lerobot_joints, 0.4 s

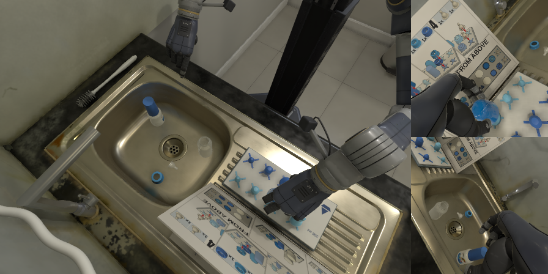R joints 65 51 -74 126 44 -86 10, 435 -191 291, 11 -12 -99, 88 48 4, 41, tips 15 8 124, 15 85 125, 6 43 74, -10 40 66, -21 39 60. L joints 47 54 -53 87 48 -82 3, 571 254 266, -6 -4 -100, -96 26 5, 35, tips 15 -22 124, 24 -72 125, 6 -73 126, -10 -42 56, -22 -42 51. Torso joints 637. Base. Camera 748 197 835, -28 -30 -91, -66 75 -4
{"right_j1.pos": 64.9, "right_j2.pos": 50.7, "right_j3.pos": -73.9, "right_j4.pos": 125.5, "right_j5.pos": 43.6, "right_j6.pos": -86.4, "right_j7.pos": 10.1, "right_grip.pos": 43, "right_thumb_x.pos": 14.8, "right_thumb_y.pos": 7.7, "right_thumb_z.pos": 124.2, "right_index_x.pos": 15.3, "right_index_y.pos": 84.8, "right_index_z.pos": 125.2, "right_middle_x.pos": 6.3, "right_middle_y.pos": 43.2, "right_middle_z.pos": 73.7, "right_ring_x.pos": -10.0, "right_ring_y.pos": 40.0, "right_ring_z.pos": 66.1, "right_little_x.pos": -21.1, "right_little_y.pos": 38.9, "right_little_z.pos": 59.6, "left_j1.pos": 47.2, "left_j2.pos": 53.9, "left_j3.pos": -53.1, "left_j4.pos": 86.9, "left_j5.pos": 48.1, "left_j6.pos": -82.4, "left_j7.pos": 2.7, "left_grip.pos": 37, "left_thumb_x.pos": 15.4, "left_thumb_y.pos": -21.9, "left_thumb_z.pos": 124.4, "left_index_x.pos": 24.2, "left_index_y.pos": -71.7, "left_index_z.pos": 125.3, "left_middle_x.pos": 6.1, "left_middle_y.pos": -72.8, "left_middle_z.pos": 125.6, "left_ring_x.pos": -10.4, "left_ring_y.pos": -42.3, "left_ring_z.pos": 56.3, "left_little_x.pos": -21.8, "left_little_y.pos": -41.9, "left_little_z.pos": 51.3, "t1.pos": 637.1, "forward.pos": 0.0, "left.pos": 0.0, "turn_left.pos": 0.0}

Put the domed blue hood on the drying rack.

{"right_j1.pos": 69.8, "right_j2.pos": 49.4, "right_j3.pos": -70.9, "right_j4.pos": 121.3, "right_j5.pos": 53.3, "right_j6.pos": -86.8, "right_j7.pos": 8.4, "right_grip.pos": 43, "right_thumb_x.pos": 14.8, "right_thumb_y.pos": 8.2, "right_thumb_z.pos": 124.2, "right_index_x.pos": 15.4, "right_index_y.pos": 85.0, "right_index_z.pos": 125.2, "right_middle_x.pos": 6.3, "right_middle_y.pos": 43.2, "right_middle_z.pos": 73.8, "right_ring_x.pos": -10.0, "right_ring_y.pos": 40.0, "right_ring_z.pos": 66.3, "right_little_x.pos": -21.6, "right_little_y.pos": 38.9, "right_little_z.pos": 59.9, "left_j1.pos": 48.0, "left_j2.pos": 52.5, "left_j3.pos": -53.5, "left_j4.pos": 84.7, "left_j5.pos": 47.7, "left_j6.pos": -80.1, "left_j7.pos": 0.0, "left_grip.pos": 21, "left_thumb_x.pos": 16.0, "left_thumb_y.pos": -31.4, "left_thumb_z.pos": 122.6, "left_index_x.pos": 23.5, "left_index_y.pos": -68.2, "left_index_z.pos": 124.2, "left_middle_x.pos": 6.1, "left_middle_y.pos": -66.6, "left_middle_z.pos": 123.5, "left_ring_x.pos": -10.4, "left_ring_y.pos": -43.3, "left_ring_z.pos": 55.3, "left_little_x.pos": -21.4, "left_little_y.pos": -41.9, "left_little_z.pos": 51.2, "t1.pos": 637.0, "forward.pos": -0.1, "left.pos": -0.1, "turn_left.pos": 0.0}
